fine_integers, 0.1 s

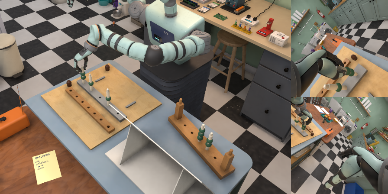R 411 -376 292, 0 0 -100, 100 0 0, 81, tips 13 -10 103, 18 89 104, 3 90 105. L 602 -80 119, 0 0 -100, -99 13 0, 9, tips 13 -28 104, 18 -50 105, 3 -50 105. Base. Camera 1132 942 993, -50 -53 -69, -75 66 4
41112,-37639,29229,-22199,-22188,-1,8060,1260,-1033,10330,1784,8897,10428,339,8962,10529,60179,-8015,11915,-20685,23624,76,946,1269,-2787,10431,1797,-4967,10496,332,-5019,10507,0,0,0

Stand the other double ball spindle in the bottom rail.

41097,-37659,29229,-22205,-22195,18,8060,1258,-1031,10331,1785,8896,10429,337,8960,10529,60166,-8126,13547,-20678,23610,80,0,1269,-2987,10431,1797,-4867,10496,339,-4856,10434,-2,3,1
